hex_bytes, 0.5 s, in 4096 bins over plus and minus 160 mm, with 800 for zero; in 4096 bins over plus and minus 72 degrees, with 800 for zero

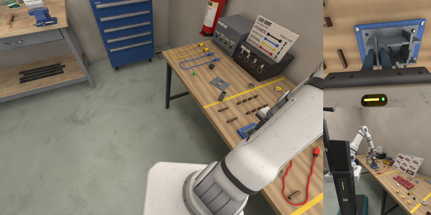R 487 648 334, 1 100 0, 39 0 -92, 16. Base. Head 4 54. Camera 712, 0 81 59, 100 0 0

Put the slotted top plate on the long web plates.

7FD80350A801801806DB6800800800800800
